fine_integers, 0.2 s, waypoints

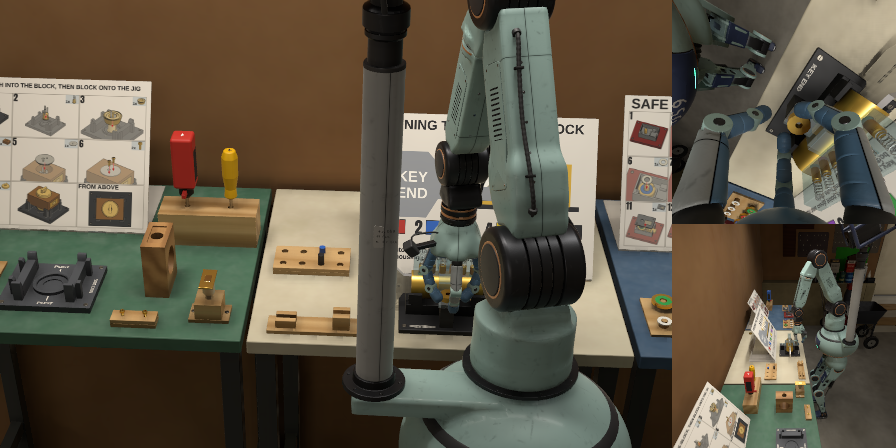R 258 85 77, -10 0 -100, 100 1 -10, 33, tips 0 -25 147, 24 8 146, -21 12 146. Base. Camera -1267 193 1163, 85 5 -53, 7 -100 1
25794,8478,7746,-21575,-21865,1063,3329,0,-2495,14662,2364,798,14645,-2074,1215,14604,0,0,0

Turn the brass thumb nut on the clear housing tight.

26497,8484,7746,-21610,-21855,1029,3391,0,-2509,14665,2064,1498,14745,-2111,1224,14616,4,-2,-1
